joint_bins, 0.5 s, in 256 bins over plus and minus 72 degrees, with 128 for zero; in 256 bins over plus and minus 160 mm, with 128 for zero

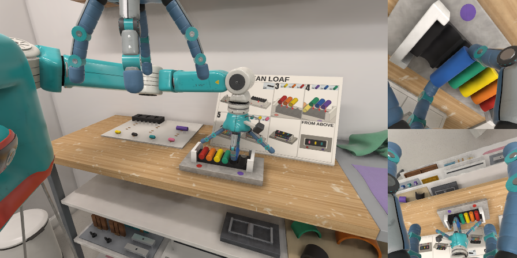R joints 109 29 -58 92 111 -106 2, 355 -3 327, 0 0 -100, 0 100 0, 126, tips 0 -73 123, 72 0 123, 0 72 123, -72 0 123. L joints 70 40 -56 65 -105 93 -83, 580 259 64, 0 -1 -100, -47 -88 0, 51, tips 0 32 123, 103 0 101, 0 -33 123, -104 0 100. Torso joints 455. Base. Camera 381 -248 348, 13 92 -37, 99 -14 -1

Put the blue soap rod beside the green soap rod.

128 128 128 128 128 128 128 255 128 128 128 128 128 128 128 128 128 128 128 128 126 127 127 127 127 126 128 74 128 128 128 128 128 128 128 128 128 128 128 128 128 128 128 128
